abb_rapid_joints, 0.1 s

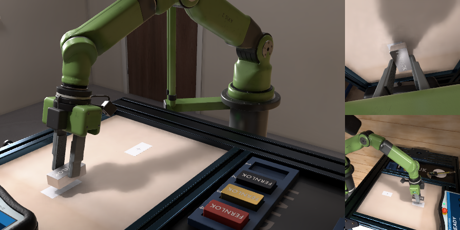R joints 55 55 59 -12 59 -31, 360 -485 32, 19 -17 -97, 67 74 0, 33. Camera 1041 -376 431, -91 13 -39, 14 99 0
MoveAbsJ [54.7,55.1,59.4,-11.7,59.5,-30.7], vmax, fine, tool0;
g_MoveTo 33.2;

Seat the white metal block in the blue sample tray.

MoveAbsJ [53.2,48.5,69.9,-8.0,55.4,-37.7], vmax, fine, tool0;
g_MoveTo 0.0;
